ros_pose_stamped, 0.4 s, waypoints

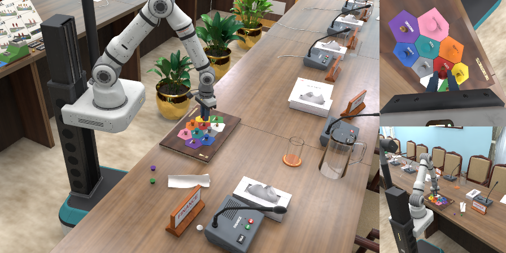R 500 93 72, 0 0 -100, -73 68 0, 21. Base. Camera 781 -1366 1105, -19 78 -59, 97 26 3
pose: {position: {x: 0.4996, y: 0.0932, z: 0.0724}, orientation: {x: -0.400, y: 0.917, z: 0.000, w: 0.000}}
gripper: {position: 0.0207}
base: {forward: 0.0000, left: 0.0000, turn_left: 0.000}

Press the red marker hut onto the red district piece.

pose: {position: {x: 0.4999, y: 0.0938, z: 0.0646}, orientation: {x: -0.399, y: 0.917, z: 0.001, w: 0.002}}
gripper: {position: 0.0000}
